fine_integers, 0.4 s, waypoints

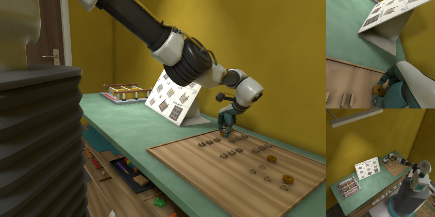R 449 -577 804, -1 0 -100, 92 38 -1, 12, tips 15 27 124, 16 64 125, 6 44 72, -10 40 64, -21 39 57. Base. Camera -410 -446 1126, 95 14 -27, 16 -99 5
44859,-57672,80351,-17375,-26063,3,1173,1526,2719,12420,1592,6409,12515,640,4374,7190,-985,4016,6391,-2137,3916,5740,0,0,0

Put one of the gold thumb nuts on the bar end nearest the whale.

44910,-57680,81551,-17376,-26064,1,0,1726,4719,11820,1812,4475,11894,643,4381,6718,-978,4013,5931,-2037,4016,5440,-15,-20,-1
